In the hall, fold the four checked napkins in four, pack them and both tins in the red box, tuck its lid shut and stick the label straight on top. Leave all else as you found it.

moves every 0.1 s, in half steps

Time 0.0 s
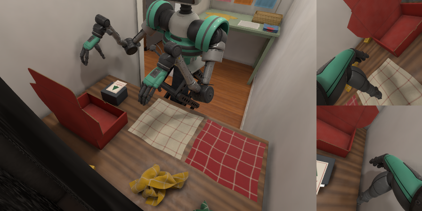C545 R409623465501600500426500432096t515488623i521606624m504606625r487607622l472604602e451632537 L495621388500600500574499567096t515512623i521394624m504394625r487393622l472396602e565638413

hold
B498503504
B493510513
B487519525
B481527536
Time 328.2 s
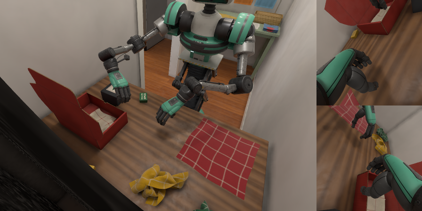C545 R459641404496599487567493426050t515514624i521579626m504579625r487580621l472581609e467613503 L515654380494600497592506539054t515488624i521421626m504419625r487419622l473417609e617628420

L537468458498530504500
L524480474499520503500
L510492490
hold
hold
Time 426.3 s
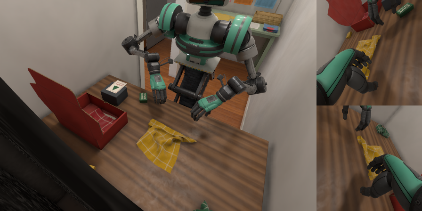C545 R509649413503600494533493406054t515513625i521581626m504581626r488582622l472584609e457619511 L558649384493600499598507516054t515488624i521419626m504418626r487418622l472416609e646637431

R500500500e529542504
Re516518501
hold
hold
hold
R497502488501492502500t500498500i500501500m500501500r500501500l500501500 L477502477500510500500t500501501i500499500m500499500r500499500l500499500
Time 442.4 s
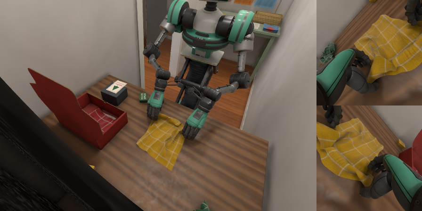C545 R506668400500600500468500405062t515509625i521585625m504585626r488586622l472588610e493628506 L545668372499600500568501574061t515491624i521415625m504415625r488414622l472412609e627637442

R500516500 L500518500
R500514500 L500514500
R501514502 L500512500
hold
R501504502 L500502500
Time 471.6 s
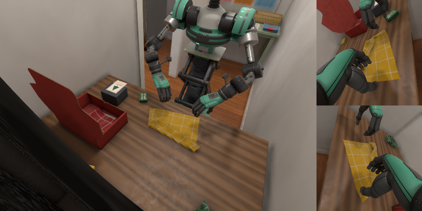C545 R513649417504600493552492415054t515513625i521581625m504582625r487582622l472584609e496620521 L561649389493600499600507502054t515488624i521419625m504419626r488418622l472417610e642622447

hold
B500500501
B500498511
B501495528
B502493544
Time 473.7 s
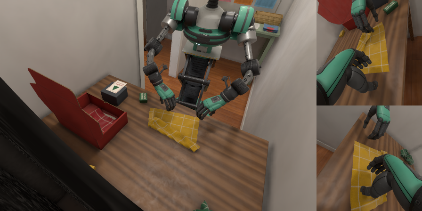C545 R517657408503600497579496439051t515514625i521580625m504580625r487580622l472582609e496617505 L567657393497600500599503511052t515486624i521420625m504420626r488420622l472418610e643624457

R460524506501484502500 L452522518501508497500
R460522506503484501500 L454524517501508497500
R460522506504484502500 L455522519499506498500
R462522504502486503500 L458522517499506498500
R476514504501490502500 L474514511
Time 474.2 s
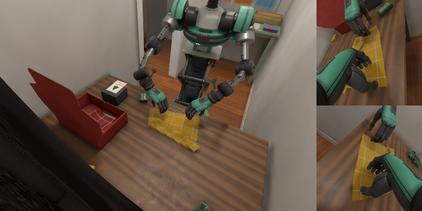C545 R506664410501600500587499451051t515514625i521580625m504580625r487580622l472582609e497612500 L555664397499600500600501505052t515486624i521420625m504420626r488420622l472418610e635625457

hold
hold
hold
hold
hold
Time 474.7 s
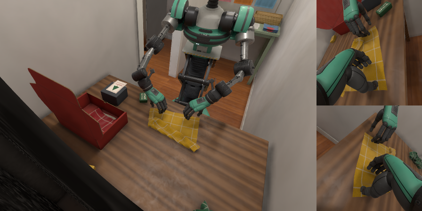C545 R505664410501600500588499452051t515514625i521580625m504580625r487580622l472582609e498611500 L553664398499600500600501504052t515486624i521420625m504420626r488420622l472418610e634625457

R498520501 L501518504
R499536503 L500536507
R501534502 L501534504
R502520499 L500520500
R500514500 L500514500
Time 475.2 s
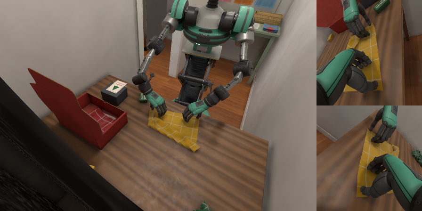C545 R505671410501600500588499452051t515514625i521580625m504580625r487580622l472582609e500612499 L553671398499600500600501504052t515486624i521420625m504420626r488420622l472418610e633626458

R501512502 L499512503
L501508502
R499508503 L500504500
R498508501500500500500
hold
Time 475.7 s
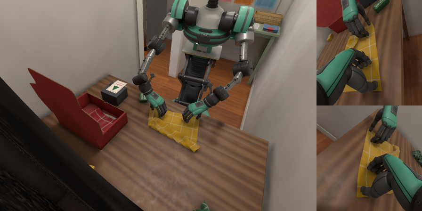C545 R505671410500600499588499452051t515514625i521580625m504580625r487580622l472582609e500612499 L553672399499600500600501504052t514486624i521420625m504420625r488420622l472418610e633627459

Rt500503500i500497500m500498500r500497500l500497500 Lt501497500i500503500m500503500r500503500l500501500
R504506499t500505500i500495500m500495500r500495500l500495500 L494504499t501495500i500505500m500505500r500505500l500503500
R509504496r500495500l500495500 L489504498i500505500m500505500r500505500
R513504494t500505500i500495500m500495500r500495500l500495500 L487504499t500495500i500505500m500505500r500505500l500503500
R513504494t500505500i500496500m500495500r500495500l500495500 L487504499i500505500m500505500r500505500l500503500
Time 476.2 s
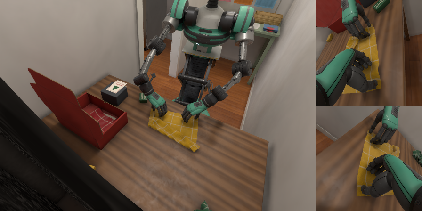C545 R507671409500600500588500452042t515517625i521574625m504573625r487574622l472575609e501612498 L551671399499600500600501504041t515483624i521427625m504427625r488426622l472421610e632626458

R513504494t500505500i500496500m500495500r500495500l500495500 L487504499t500496500i500505500m500505500r500505500
R513504494t500505500i500496500m500495500r500495500l500495500 L484504499t501496500i500505500m500505500r500505500l500503500
R512504492t501505500i500496500m500495500r500495500l500495500 L484504499t501496500i500504500m500505500r500505500l500503500
R512504492t501506500i500496500m500495500r500495500l500495500 L486504500t501495500i500504500m500505500r500505500l500503500
R513506494t500506499i500496500m500495500r500495500l500495500 L486504500i500504500m500505500r500505500l500503500
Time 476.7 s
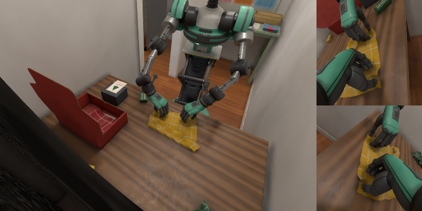C545 R510671408501600500588499452029t515522625i521567625m504565625r487566622l472567609e503611496 L548671398499600500600501504029t515479624i521434625m504435625r488435622l472426610e629625458

R513506494t500506499i500496500m500495500r500495500l500495500 L487504499t500495500i500504500m500505500r500505500l500504500
Rt500506500i500496500m500495500r500494500l500495500 L492504498t500495500i500504500m500505500r500505500l500504500
Ri500496500m500495500r500494500l501495500 Lt500495500i500504500m500505500r500505500l500505500
Rt500504500i500496500m500495500r500494500l501495500 Lt500495500i500504500m500505500r500505500l500505500
Rt500506500i500496500m500495500r500494500l500495500 Lt500494500i500504500m500505500r500505500l500505500
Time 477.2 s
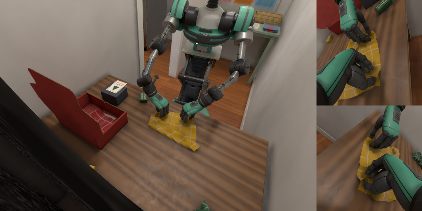C545 R511671407501600499588499452016t515528624i521561625m504557625r487556622l473559609e504610496 L546671398499600500600501504017t515474624i521441625m505443625r488443622l472433610e627624458

Rt500506500i500495500m500495500r500494500l500495500 Lt500494500i500504500m499505500r500506500l500506500
Rt500506500i500495500m500495500r500494500l500495500 Lt500494500i500504500m499505500r500506500l500506500
Rt500506500i500495500m500495500r500494500l500495500 Lt501494500i500505500m500505500r500506500l500506500
Rt501506500i500495500m500495500r500495500l500495500 Lt501493500i500505500m500506500r500506500l500506499
Rt501506500i500495500m500495500l500495500 Lt501493500i500505500m500505500l500506499
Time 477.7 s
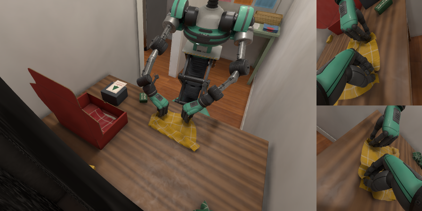C545 R511671407501600499588499452001t515536625i521554626m504550626r487548622l472551609e504610496 L546671398499600500600501504002t515467625i521448626m504451626r487452622l472443609e627624458

Rt501507500i500495500 Lt500493499i500505499l500506500
R501506502t500505500i500494499 Lt500492499i500505498l500505500
Rt501507498i500496499m500497499 L500506500t500496499i500502499l500506500
Rt501513496i499493498m501495498 Lt501491498i500504499m501503499
Rt502517495i499492497m501494497 Lt502487496i499507498m501504498
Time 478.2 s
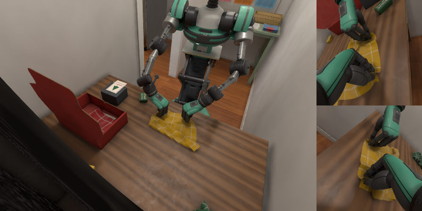C545 R511671407501600499588499452000t514536626i522552626m504549627r487547622l472549609e504611496 L546671398499600499600501504000t515465625i522449626m504453626r488453622l472451609e627625458

R500506500 Lt502486496
R500502500t502516495 L500502500i499508497
R500500500 L500498500
R498496501 L502494499t501486496
R499492503 L502490499
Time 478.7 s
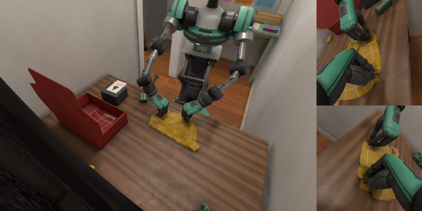C545 R511670407501600500588499452000t514537626i522552626m504550627r487547622l472549609e504611496 L546671398499600500600501504000t515464625i521450626m504452626r488453622l472451609e627625458

R501490502 L500488500
R500488500 L500488500
R500482500 L500482500
R500474500 L500474500
R500470500 L500470500
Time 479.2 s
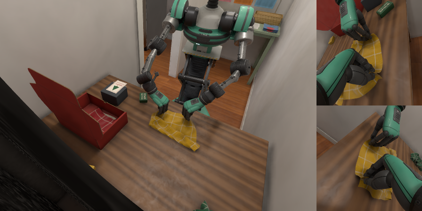C545 R511666407501600500588499452000t514537626i522551626m504550627r487547622l472549609e502611497 L546666398499600500600501504000t515464625i521450626m504452626r488453622l472451609e628624457

R500470500 L500470500
R501470502 L500470500
R501470502 L500470500
R500470500 L499470503
R500472500 L499470503
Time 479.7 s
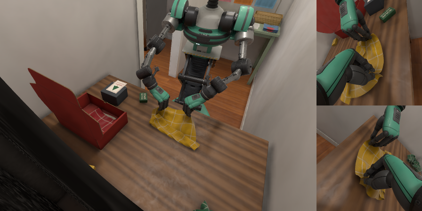C545 R511658407501600500588499452000t514537626i522551626m504550627r487547622l472549609e500610498 L546658398499600500600501504000t515464625i521450626m504452626r488453622l472451609e628622456

R500480500 L500482500
hold
L500500500
hold
hold
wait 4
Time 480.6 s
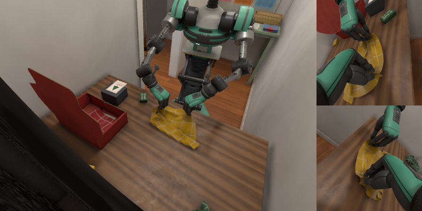C545 R511656407501600500588499452000t514537626i522551626m504550627r487547622l472549609e500609497 L546657398499600500600501504000t515464625i521450626m504452626r488453622l472451609e628621455

R511480512499508498500 L508480509
R519462524499514498500e462528540 L519462516499500503500
R523456530499518498500e460526544 L524452520501500504500
R524456532498518497500 L524454520501502504500
R523454530498516497500 L521454517
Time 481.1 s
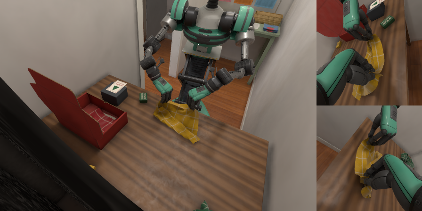C545 R516648412502600498582497442000t514537626i522551626m504550627r487547622l472549609e492615506 L550648402497600499600503503000t515464625i521450626m504452626r488453622l472451609e634623455

R522456529499516496500 L521456517501502502500
R524456527499516496500 L522454519502502503500
R525456529498518497500 L522456519501500504500
R525454529498518497500 L521456520
R523456530498516497500 L521456520499502503500
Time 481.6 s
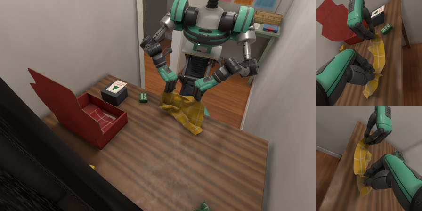C545 R522636420504600495571494430000t515537626i522551626m504550627r487547622l472549609e487618514 L556636407494600499600506503000t515464625i521450626m504452626r488453622l472451609e640623455

R523462533498514497500 L521462524501502504500
R524470539499512498500 L523470530
R526474541499512498500 L523474533501500502500
R526474541498512497500 L521474534501500502500
R526474541498512497500 L524474535502500503500
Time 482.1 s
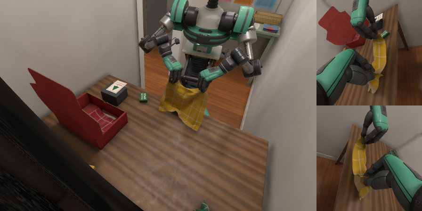C545 R528628429505600492562491422000t515537626i522551626m504550627r487547622l472549609e484620520 L562628414491600499600509502000t515464625i521450626m504452626r488453622l472451609e646624457

R527474542499512498500 L523474533501500504500
R526474541499512498500 L523474533
R526474541498512497500 L521474534501500502500
R526476541498512497500 L521474534501500502500
R527474542499512498500 L523476533499500503500
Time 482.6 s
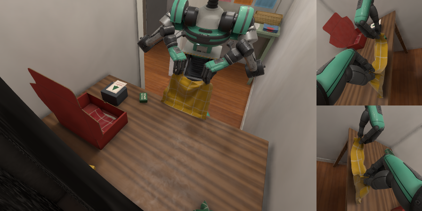C545 R535621440507599489553487416000t515537626i522551626m504550627r487547622l472549609e481621526 L567621423488599500599512503000t515464625i521450626m504452626r488453622l472451609e652626459

R527474542499512498500 L524474535499502503500
R524476539499512498500 L523476533502502503500
R516486523 L514484520501500502500
R506494508500502500500
hold
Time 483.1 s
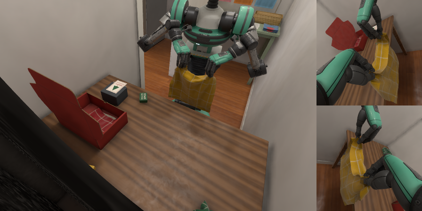C545 R540616448507599488546486412000t515537626i522551626m504550627r487547622l472549609e481621527 L572616429486599499599514502000t515464625i521450626m504452626r488453622l472452609e656626461

hold
hold
hold
hold
hold
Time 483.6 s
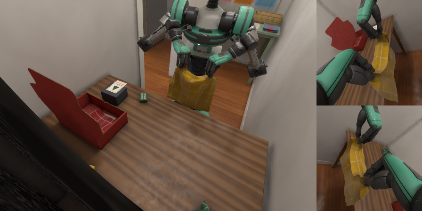C545 R540616448507599488546486412000t515537626i522551626m504550627r487547622l472549609e481621527 L572616429486599500599514502000t515464625i521450626m504452626r488453622l472452609e656626461

hold
hold
hold
hold
hold
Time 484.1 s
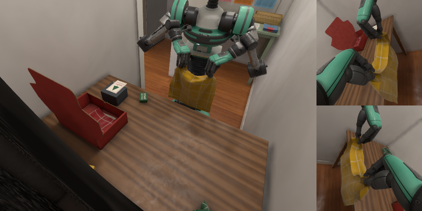C545 R540616448507599488546486412000t515537626i522551626m504550627r487547622l472549609e481621527 L572616429486599500599514502000t515464625i521450626m504452626r488453622l472452609e656626461

hold
hold
R497518495501498502500 L497518495501502497500
R493534490504496502500 L495534489499506496500
R489544488507494503500 L493544486501506494500
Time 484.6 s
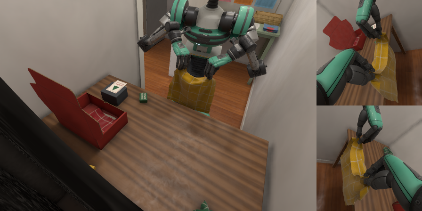C545 R539620447506599489547488413000t515537626i522551626m504550627r487547622l472549609e481622528 L571620428488599500599512500000t515464625i521450626m504452626r488453622l472452609e656627461

R488544486507494503500 L491542484501506494500
R490542485505494504500 L493542486500506493500
R490540485505494504500 L491540484498506494500
R485530479502494503500 L487530477499506496500
R482520471501494502500 L483520468499506498500
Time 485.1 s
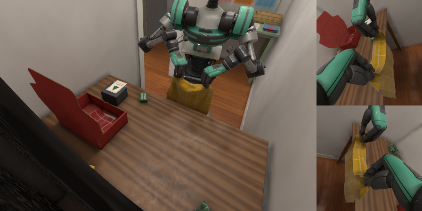C545 R536631443504600494552493415000t515537626i522551626m504550627r487547622l472549609e482623528 L569631424493600501600507495000t515464625i521450626m504452626r488453622l472452609e653627461

R479516466501494502500 L481516465499506498500
R479516466500494500500 L479514466499506498500
R481514465500494500500 L479514466499506498500
R480512468501494502500 L480514468499506498500
R488508479 L488508479
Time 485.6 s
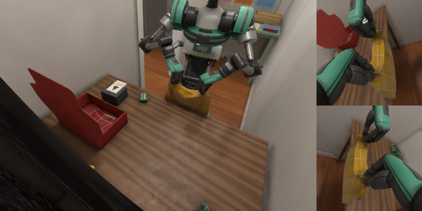C545 R531635434503600496557495418000t515537626i522551626m504550627r487547622l472549609e483622524 L563635414495600501599505489000t515464625i521450626m504452626r488453622l472452609e646624457

hold
hold
hold
hold
hold
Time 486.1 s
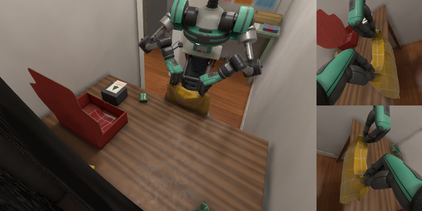C545 R530635433503600496558495418000t515537626i522551626m504550627r487547622l472549609e483622524 L563635413495600500599505489000t515464625i521450626m504452626r488453622l472452609e646624457

hold
B503499500
B509499500
R497500499 B515498500
B520497500
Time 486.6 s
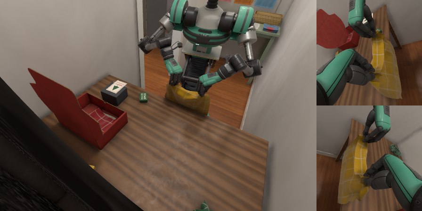C545 R529635430503600495557495418000t515537626i522551626m504550627r487547622l472549609e482622521 L562635411495600500599505489000t515464625i521450626m504452626r488453622l472452609e644624454

B525496500
R499500498 B529495500
B533495500
B536494500
B538494500
